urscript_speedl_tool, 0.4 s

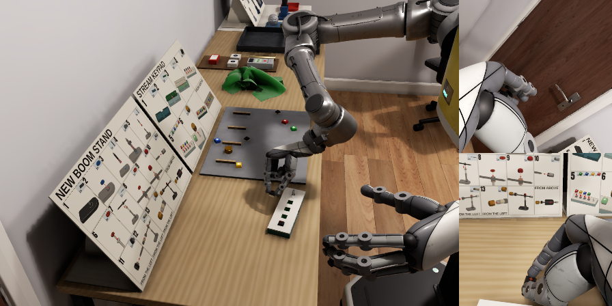R 89 713 841, -29 85 -44, -84 -1 54, 1, tips 16 36 134, 18 61 136, 7 47 74, -11 44 66. L 155 406 420, -79 20 58, 57 -10 82, 104, tips 9 10 133, 25 -112 135, 6 -113 135, -11 -113 131. Base. Camera 794, -2 58 82, 100 3 0

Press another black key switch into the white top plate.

speedl(in_tool([0.001, -0.086, 0.078, 0.15, -0.24, -0.25]), a=5) # right
rq_move(255) # right
set_thumb([0.000, 0.000, 0.000]) # right
set_index([0.000, 0.000, 0.000]) # right
set_middle([0.000, 0.000, 0.000]) # right
set_ring([0.000, 0.000, 0.000]) # right
speedl(in_tool([0.000, 0.000, 0.000, 0.00, 0.00, 0.00]), a=5) # left
rq_move(0) # left
set_thumb([0.000, 0.000, 0.000]) # left
set_index([0.000, 0.000, 0.000]) # left
set_middle([0.000, 0.000, 0.000]) # left
set_ring([0.000, 0.000, 0.000]) # left
set_base([0.000, 0.000, 0.000])
